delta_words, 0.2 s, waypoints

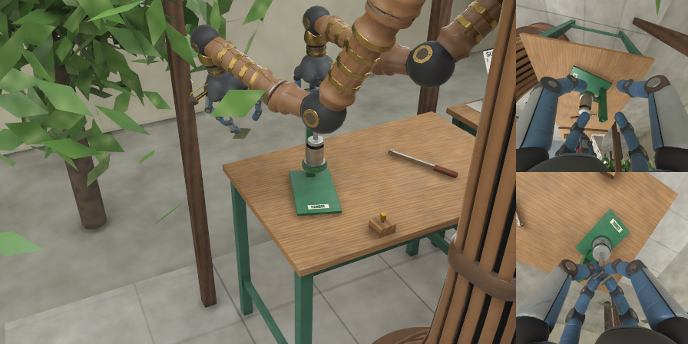R 153 744 1536, 0 100 0, -100 0 -6, 18, tips 0 -18 178, 19 0 178, 0 19 179, -19 0 179. L -88 736 1474, 27 95 18, -95 23 21, 80, tips 0 50 179, 50 -1 179, 0 -50 179, -50 0 179. Base. Camera 1854, -2 54 84, 100 4 0

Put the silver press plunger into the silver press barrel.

R left 2 down 3 away 1 ccw 1 close 15t500508496i491500496m499488494r510501496 L right 0 open 1t500499500i500500500m500500500r500500500 B500500500
